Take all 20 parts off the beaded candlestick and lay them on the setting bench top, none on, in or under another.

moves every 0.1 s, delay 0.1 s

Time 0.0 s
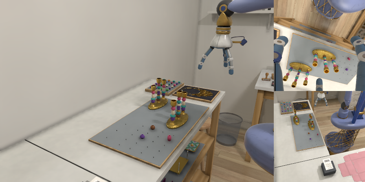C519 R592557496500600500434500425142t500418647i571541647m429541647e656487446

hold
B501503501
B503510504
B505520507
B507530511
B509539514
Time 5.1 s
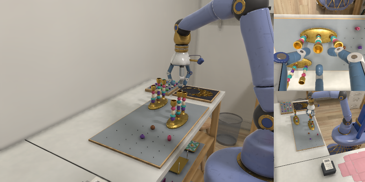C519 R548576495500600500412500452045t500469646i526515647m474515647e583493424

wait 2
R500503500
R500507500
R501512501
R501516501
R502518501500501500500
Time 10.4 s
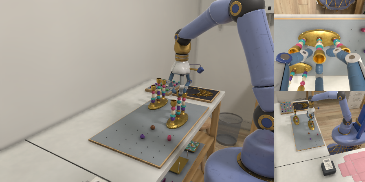C519 R549586495500600500412500453036t500474646i522513646m478512647e581495426

R500503500
R500502500
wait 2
Rt500502500i498499500m502499500
Rt500504500i496498500m504498500
hold
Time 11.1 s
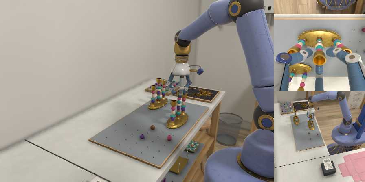C519 R549587495500600500412500453035t500475646i522513646m478512646e581495427

Rt500504500i496498500m504498500
Rt500504500i496497500m504498500
Rt500504500i498499500m504498500
Rt500501500m501500500
Rt500503498i494497497m504498497
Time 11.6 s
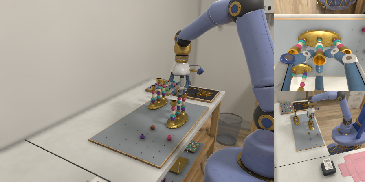C519 R549587495500600500412500453025t500480646i518511647m483510646e581495427

Rt500507497i490494495m508495496
Rt500506497i492495496m507496496
Rm507496497
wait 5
R500499500500494500500
R500499500500488500500
R500500500500482500500
R500500500500478500500
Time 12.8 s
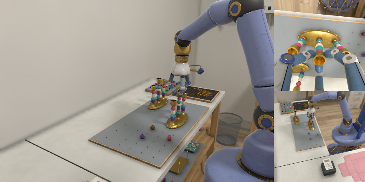C519 R549587495500600500418500443024t500480646i517511646m483509646e581495427

R500499500500473500500i494493497m507498497
R500499500500469500500
R500500500500466500500i496490497m508501498
R501500500501464500500t500506498i496488496m510501497
R501500500501464500500t500507497i496485495
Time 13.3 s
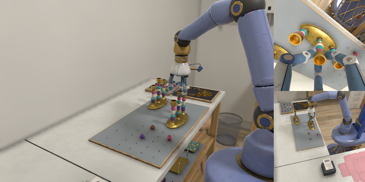C519 R548587495500600500461500408023t500480646i515514646m483507646e583495428

R500500500500467500500t500506498i496487496m509501497
R500499501500473500500t500507497i495487495m511501496
R501499501500479500500t500508497i494486495m512500496
R501500501500488500500
hold
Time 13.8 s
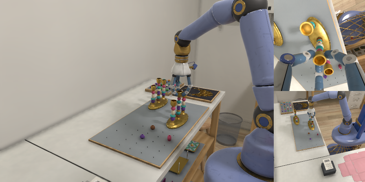C519 R549587495500600500510500401023t500481646i516512646m484508646e584495428

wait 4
Rt500505498i494493497m507500498
Rt500501499i499498499m502500499
Rt500499500i501500500m499500500
Rt500498500i502500500m499501500
Rt500498500i502500500m499501500
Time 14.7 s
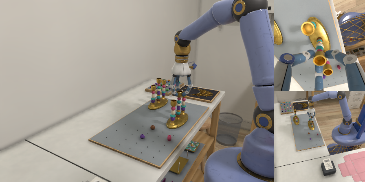C519 R549587495500600500511500401026t500480646i517514647m482509646e585495428

Rt500497500i502501500m499501500
Rt500497500i503501500m498502500
Rm498502499
hold
Rt500499500i502500500m498501500
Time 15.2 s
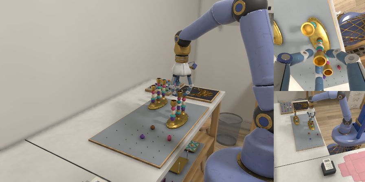C519 R549587495500600500511500401033t500476646i520514647m479511646e585495429

R500499499500503500500i502499500m499501501
R500499499500514500500t500499501m499501501
R500500500500527500500
R500500501500540500500
R500500500500550500500
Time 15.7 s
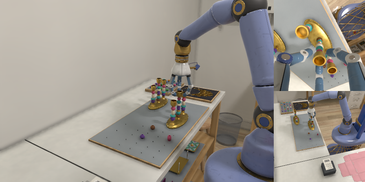C519 R549587495500600500483500401035t500475647i522513647m478512646e584495428

R500500500500554500500
R500500500500554500500
R500500500500555500500
R500500500500555500500t500499500
R500499500500555500500
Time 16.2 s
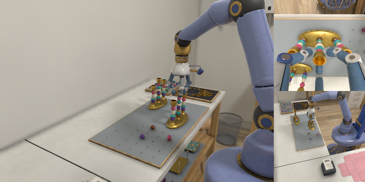C519 R549587495500600501407500462036t500475647i522513647m478512646e582495427

R500499500500555500500
R500500500500555500500
R500500500500554500500e491501496
R500500500500554500500
R500500500500555500500
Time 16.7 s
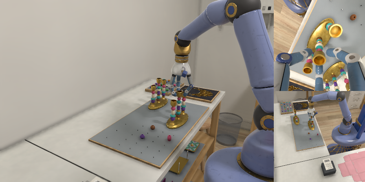C519 R549587495500600501419500559036t500474647i522513647m478512646e578495425

R500500500500555500500
R500500500500555500500
R500500500500554501500
R500500500500554500500
R500500500500555500500
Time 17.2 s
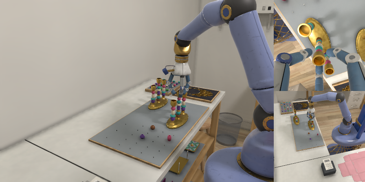C519 R549587495500600500509500600036t500474647i522513647m478512646e574496423

R500500500500555500500
R501499500500554500500
R500499500500554500500e488504494
R500500500500555500500
R500500499500555500500
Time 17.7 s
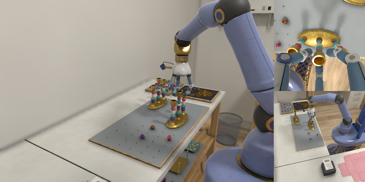C519 R549587495500600499590500545036t500474647i522513647m478512646e569497421

R500500500500554500500
R500500500500551499500
R500500500500541499500
R500500500500528500500
R500500500500514500500
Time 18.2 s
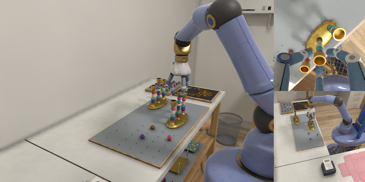C519 R549587495500600499591500459036t500474647i522513647m478512646e563500419

hold
hold
Rt500502500i499499500m501500500
Rt500506500i496497500m504498500
hold
Rt500506500i496497500m504498500
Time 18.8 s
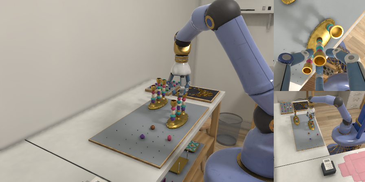C519 R549587495500600499588500452031t500477647i520512647m480512647e562500419

Rt500506500i495497500m504498500
Rt500501500m502499500
Rt500504498i495498498m505497498
Rt500509495i490494494m511494494
Rt500511495i488493493m512493493
R500500500500493500500m512493494
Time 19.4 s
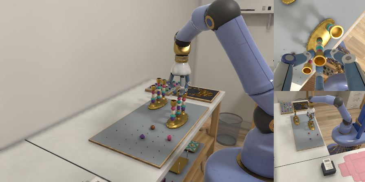C519 R549587495500600499588500452023t500481647i517510647m483510646e562500419

R500499500500481500500
R500499500500467500500
R500499499500455500500i490491494
R500499499500448500500i491489494m514497494
R501499500500447500500
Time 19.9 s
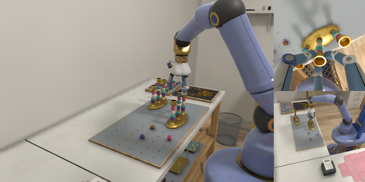C519 R549587495500600500600500506023t500482647i515512646m481507646e565499420

R501499500500447500500i491488494m515498494
R501499500500446500500t500511495i491487493m516498493
R500499500500446501500t500512494i489486492m517497492
R500500501500447500500t500513494i487486492m518496492
R500499501500447500500i487486491
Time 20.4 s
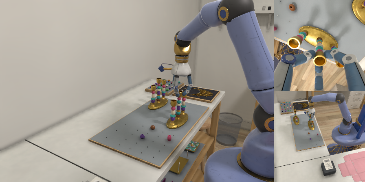C519 R549587495500600500549500587022t500482646i516511646m483509646e572496422

R500499501500447500500
R500499501500446500500
R499499501500446500500
R499499501500447500500
R499499500500447500500
